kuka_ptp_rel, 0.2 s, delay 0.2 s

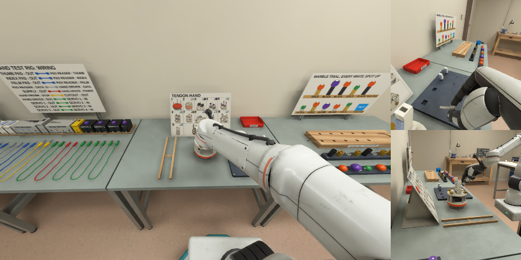R joints -20 -15 131 -75 73 121, 523 -19 128, 49 -2 -87, 8 -100 6, 0, tips 21 51 176, 23 80 178, 9 64 89, -15 60 80, -31 60 72. Torso joints 358. Base. Camera 26 158 620, 78 1 -62, 1 -100 0

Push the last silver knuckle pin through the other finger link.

PTP_REL {A1 -5.78, A2 3.40, A3 1.92, A4 -7.04, A5 2.24, A6 15.66}
